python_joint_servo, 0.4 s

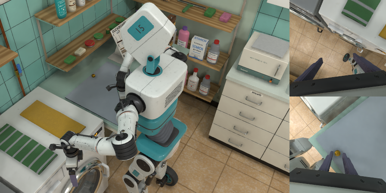R joints 97 14 -118 120 -98 64 58, 296 -35 846, 0 0 -100, 75 -66 0, 40. L joints 55 136 -78 130 100 -64 35, 150 517 947, 0 0 -100, 64 -76 -1, 128. Torso joints 387. Base. Camera -519 990 2254, 38 -60 -71, -82 -57 5
right.servo_j([1.685, 0.246, -2.053, 2.101, -1.710, 1.122, 1.006])
right.gripper.move(0.040)
left.servo_j([0.961, 2.365, -1.368, 2.273, 1.751, -1.122, 0.611])
left.gripper.move(0.128)
torso.move(0.387)
base.move(0.000, 0.000, 0.000)

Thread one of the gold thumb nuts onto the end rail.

right.servo_j([1.649, 0.234, -2.080, 2.086, -1.756, 1.106, 1.022])
